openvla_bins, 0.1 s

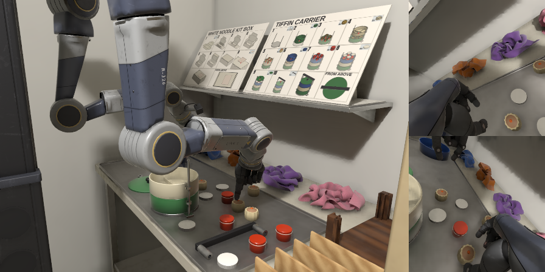R 105 164 908, -17 95 28, 28 -22 93, 34, tips 15 13 124, 15 81 125, 6 44 74, -10 40 66, -21 39 59. L -21 50 1078, 0 97 26, -68 19 -71, 14, tips 15 -27 125, 15 -68 125, 6 -43 74, -10 -40 66, -21 -39 59. Base. Camera 1240, 0 -97 -23

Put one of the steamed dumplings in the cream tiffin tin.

128 128 128 128 128 128 92 128 128 128 128 128 128 128 128 128 128 128 128 128 128 128 134 133 143 127 140 131 36 128 128 128 128 128 128 128 128 128 128 128 128 128 128 128 128 128 128
